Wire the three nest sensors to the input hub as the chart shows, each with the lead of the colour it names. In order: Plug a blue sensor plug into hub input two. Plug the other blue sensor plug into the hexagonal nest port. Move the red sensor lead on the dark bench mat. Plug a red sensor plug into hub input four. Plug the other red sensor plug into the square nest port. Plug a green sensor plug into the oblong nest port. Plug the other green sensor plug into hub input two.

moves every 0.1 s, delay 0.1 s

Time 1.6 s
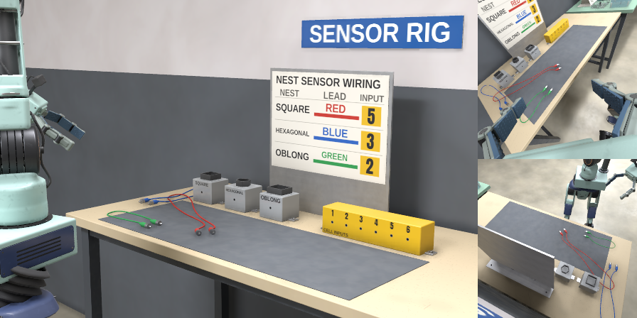C510 R394568682580560506504504400138e371473615

hold
B503501500
B512503500
B525506500
B537510500
B547512499
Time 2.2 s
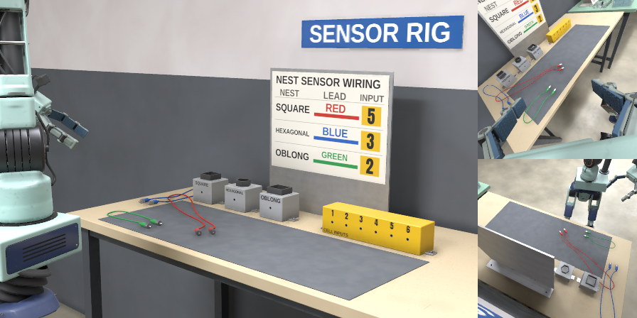C510 R396568688580560506504504400138e373473620

B554514499
B559515499
B562516500
B560516500
B558515499
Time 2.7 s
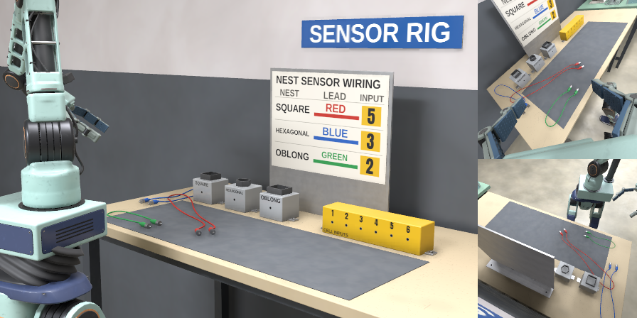C510 R404568720580560505504504400138e380473650

B553514499
B545512500
B534509500
B523506500
B511503500
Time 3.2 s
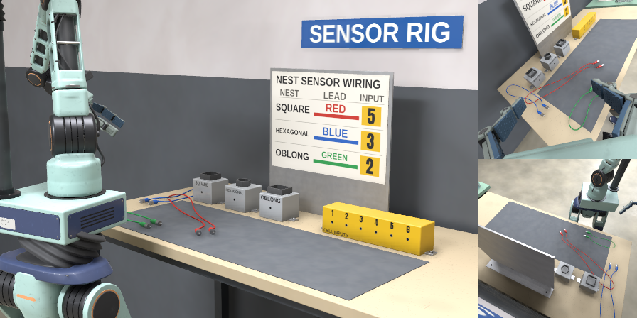C510 R411568746580560505504504400138e388473679

hold
hold
hold
hold
hold
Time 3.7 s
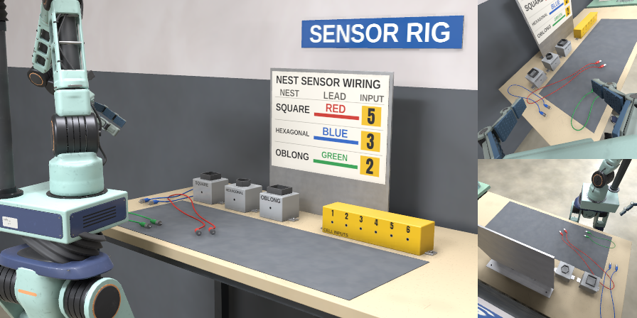C510 R411568746580560505504504400138e388473680

R502504502501504501460
R504508505502509501460
R505511508502513501460
R506511507502514502460
R506512508503515502460
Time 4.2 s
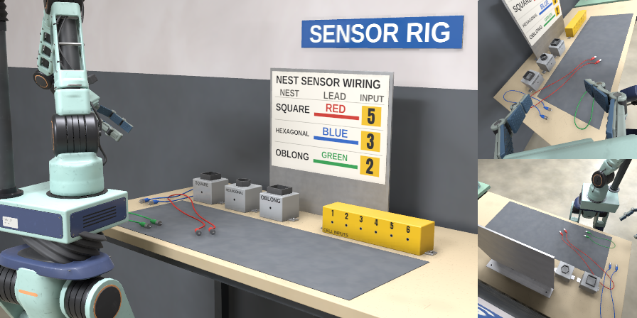C510 R413572748579561495489506401109e387475686

R507514509504516502460
R507515509503517503460
R507515509503518503460
R508516510504518502472
R508516510504518502500
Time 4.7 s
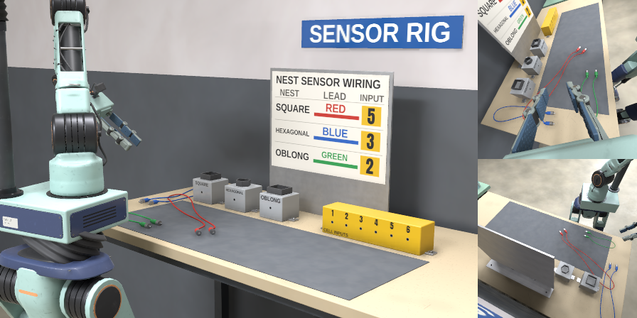C510 R417579753571566474457511410037e386482700

R508515510504518502500
R507516510504518503500
R507516510504518503500
R508516510504518502500
R508516510504518502500
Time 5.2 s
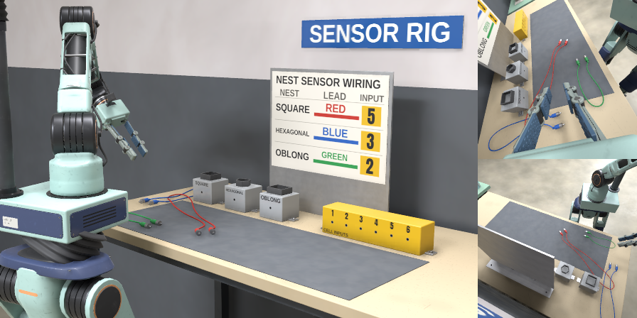C510 R421588758556571457429514432030e389490713

R507516510504518503500
R507516510504518503500
R507516510504518503500
R507515510503518503500
R508515510503518502500
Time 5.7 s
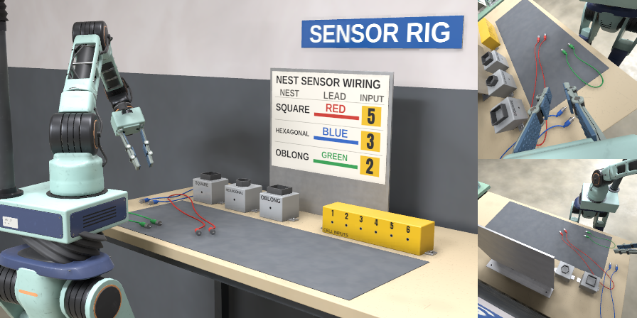C510 R425597764535576445409514462030e396500724

R508515510504518502500
R507515510504518503500
R507515511503518503500
R507516511503518503500
R507515511503518503500
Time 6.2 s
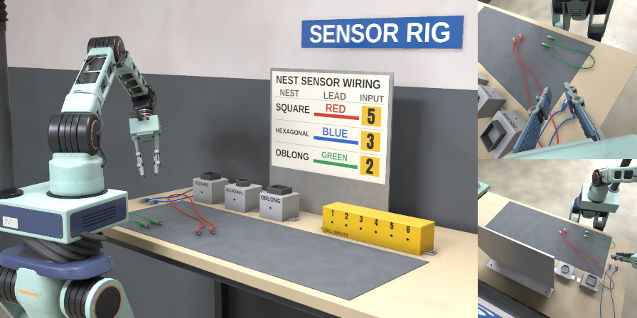C510 R429605769511580441401511496030e405511731

R508514511504518503500
R508515511504518503500
R508514512503518503500
R508512512502518503500
R508511513502518503500
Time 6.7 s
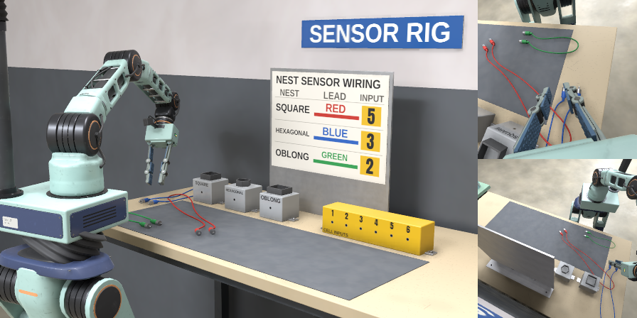C510 R433613776487583446405506531030e415521735

R507510512502516503500
R506509511501515503500
R506507510500513503500
R505505509499510503500
R503503506499506502500
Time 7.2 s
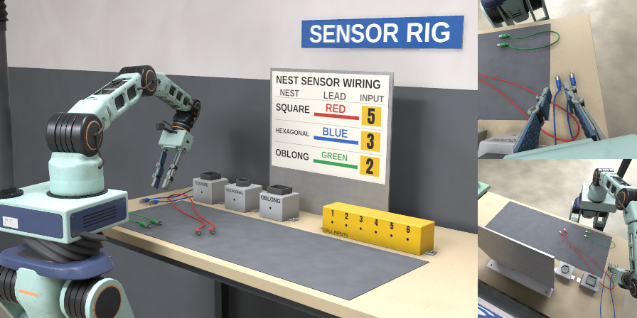C510 R437618782468582453418500557030e427534737

hold
hold
hold
R496504494
R491509487500501500500
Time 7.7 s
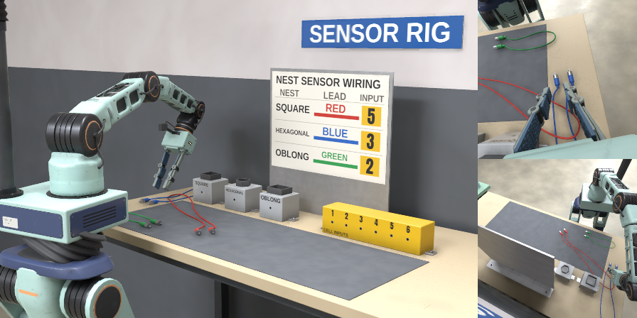C510 R436619782466582453419500559030e427534737

R489513484501502500500
R491514486501502500500
R494515491
R496514495
R498510498
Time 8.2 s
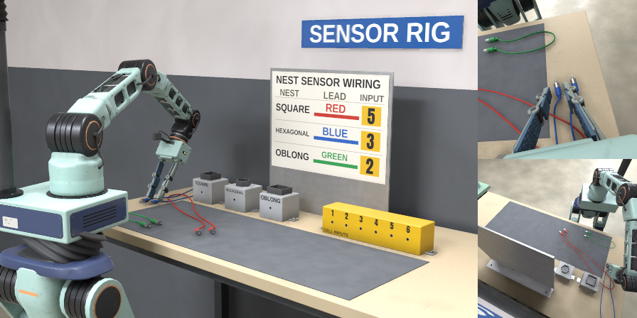C510 R432626776465582455421499561030e426527735

R500506499
R500502500
hold
hold
R500501500500500500470
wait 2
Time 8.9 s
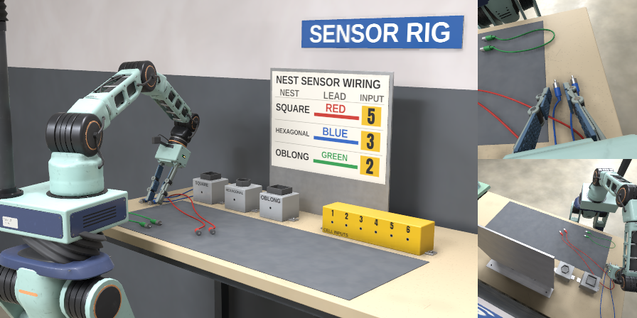C510 R432628775465582455420500561028e426528736

hold
hold
hold
R500497500
R500492500
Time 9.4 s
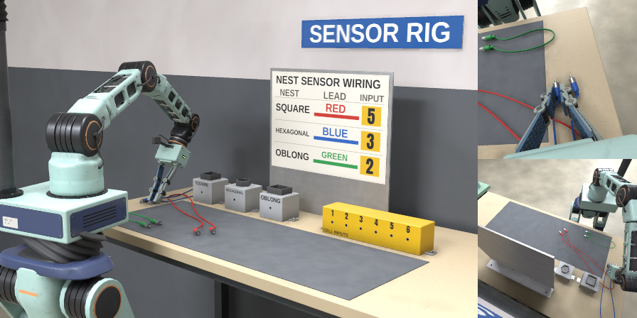C510 R432628775465582455420500561013e426528736

R500486500
R500482500
R500483500
hold
R500499499499500500500
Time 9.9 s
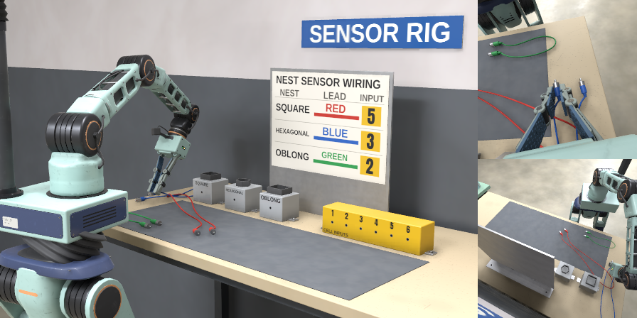C510 R432620775465582455420500561013e425524734

hold
hold
hold
hold
hold
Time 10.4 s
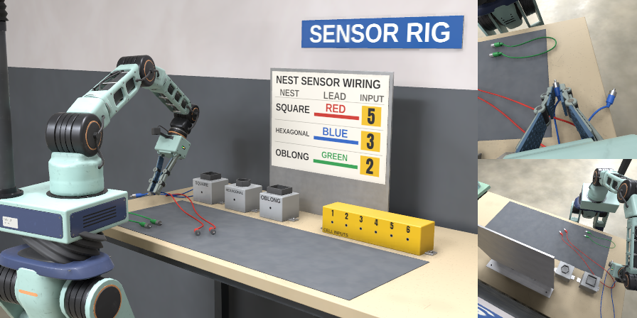C510 R432620775465582454420500561013e425524734

hold
hold
hold
hold
hold
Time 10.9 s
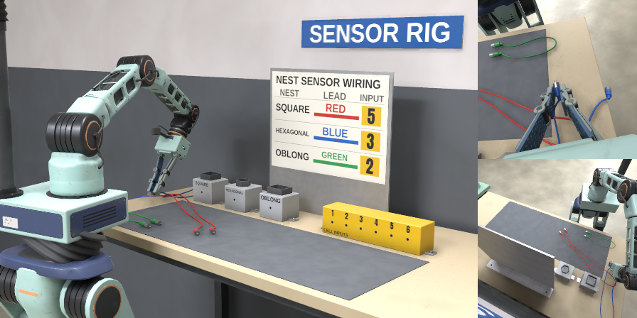C510 R432620775465582454420500561013e425524734

hold
hold
R505496496500504500500
R510493492500508500500
R514491489501511500500
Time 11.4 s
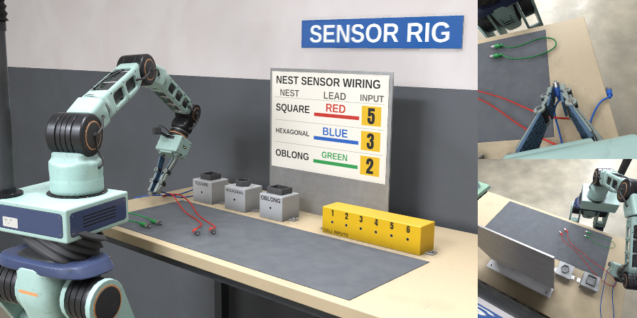C510 R433619774464582456423500564013e426523734

R515491488501512500500
R516490486500513500500
R519490484499515500500
R521492483500516500500
R522493482500516500500
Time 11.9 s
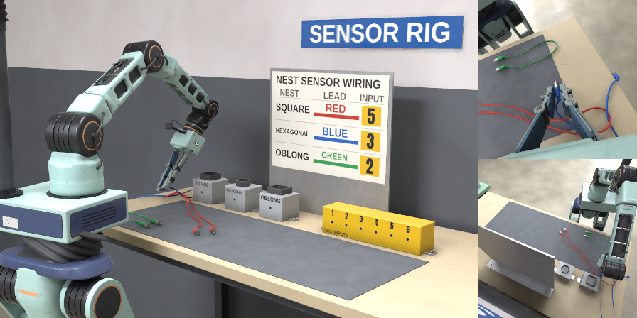C510 R443614765453582468444500583013e433512724

R524493481500517499500
R524494481500518499500e509486484
R525495479500519500500
R526496478500519500500
R528497477500519500500
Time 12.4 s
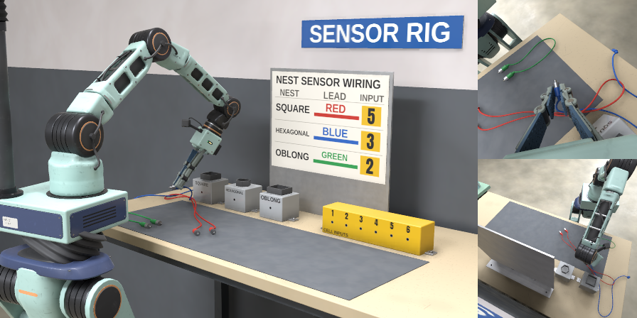C510 R455611755446583484472500596013e438506717

R528497477500518500500
R529497478500518499500
R530497477500519499500
R529498476500519500500
R529498476500518500500
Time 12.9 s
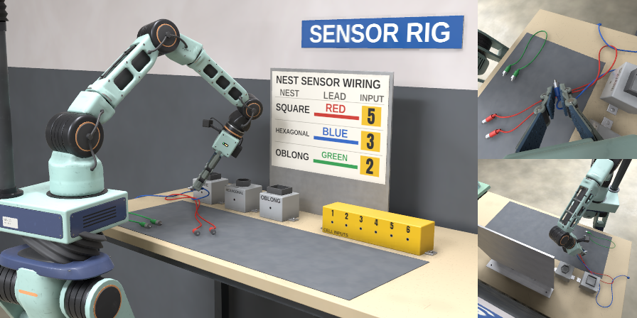C510 R470610743445583505508500600013e445501706

R530499475500519499500
R530499475500519499500
R531499475500519500500
R531499475500519500500
R531499475500518500500
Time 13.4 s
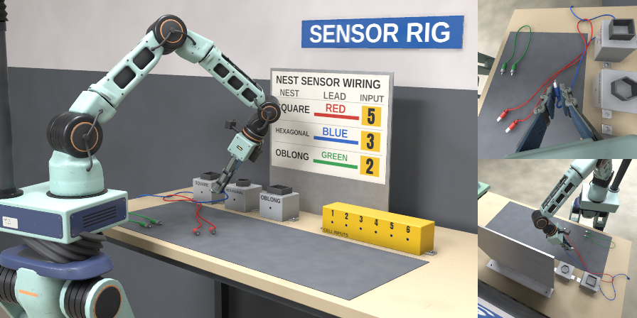C510 R486609729450583524543500591013e451499696

R531499474499518499500
R531500474499519499500
R531500475500519499500
R532500474500519499500e510503488
R531500475500519500500e510504490
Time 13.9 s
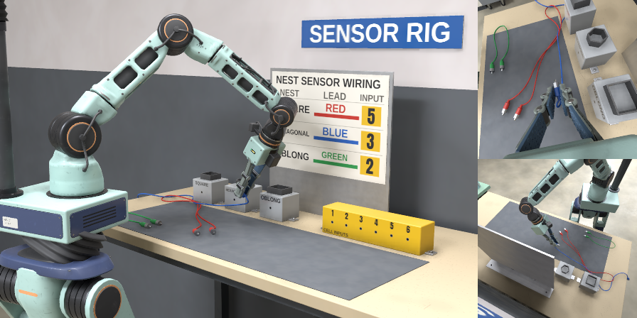C510 R503609715462584539571500570013e457499687

R530500475500519500500
R530501475500519499500
R531501475500519499500
R531501475500519499500
R530501475500519500500
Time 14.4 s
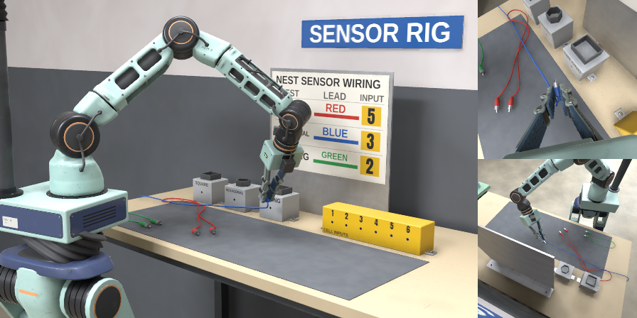C510 R520609701479584550592500540013e462501681

R529501476500518500500
R530502476499519499500
R529503476499519499500
R529502476500519500500
R529502476500519500500
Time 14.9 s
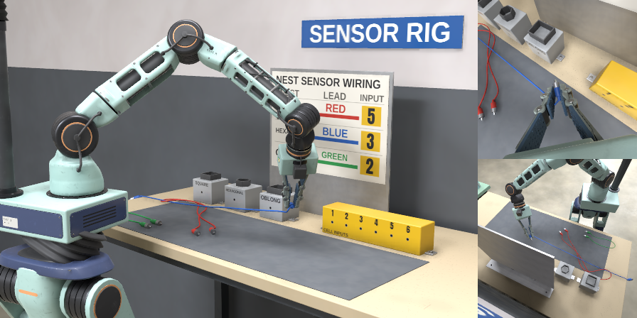C510 R536611688497584554600500505013e467504674

R528503477500519499500
R528503477499519499500
R526503478499518499500
R525505480500518499500e504506499
R524505480500518500500
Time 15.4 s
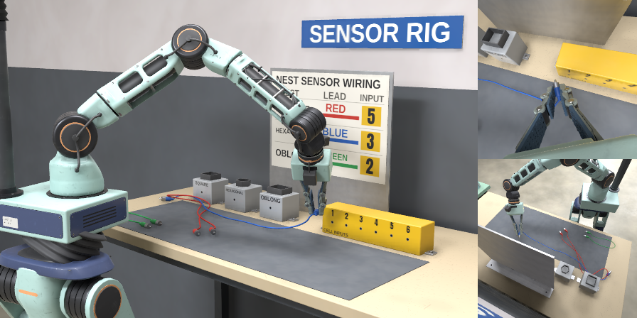C510 R550613676516584551596500471013e470507670

R523506481500518500500
R521507483499517499500
R520507484499516499500
R518507485500514500500
R516509486500513500500
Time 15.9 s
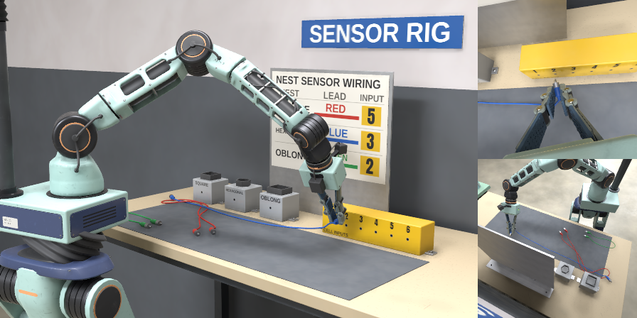C510 R562616666531585543582500442013e473510670

R513509489500511499500
R511507491499509499500
R506504495499505500500
R502501499
hold
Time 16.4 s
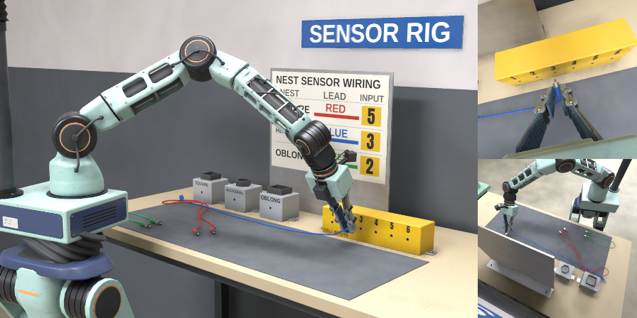C510 R568620661537585538572500430013e475514670

hold
hold
hold
hold
hold
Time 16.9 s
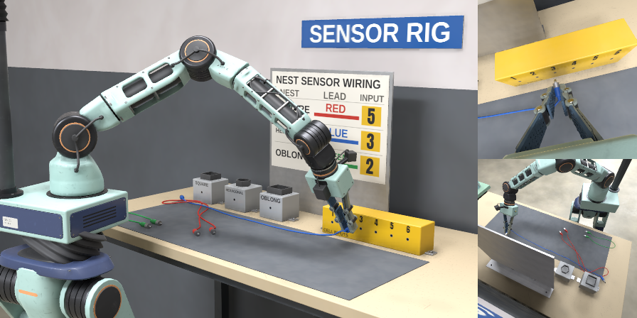C510 R568620661537585538572500430013e475514670

R503503501501501500500
R506505503501502499500
R507505504
R506502505
R505500504
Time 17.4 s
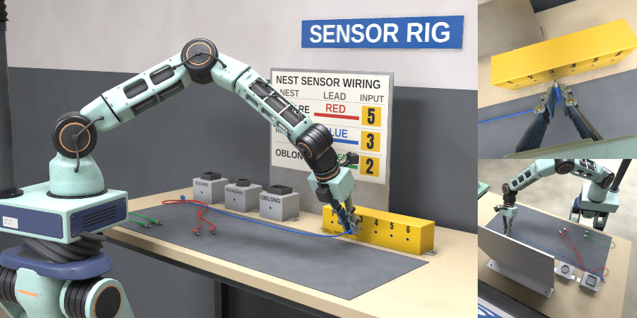C510 R570621663538584538570500429013e476516670

R504500504
R503500504
R504500505
R506499506
R508498508
